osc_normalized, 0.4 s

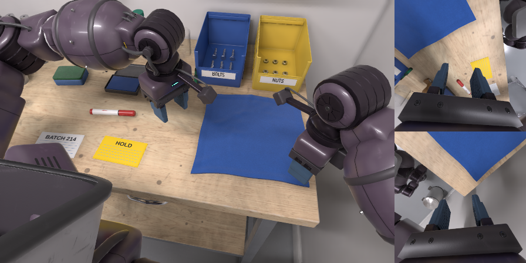R 495 -432 1049, 0 0 -100, 80 -60 0, 46. L 591 -144 1053, 1 0 -100, -80 59 -1, 46. Camera 220 -286 1466, 60 13 -79, 19 -98 -3

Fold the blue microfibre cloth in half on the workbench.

[0.239, -0.221, -0.252, 0.010, 0.001, 0.724, 0.04, -0.193, -0.364, -0.240, -0.006, -0.001, 0.727, 0.04]
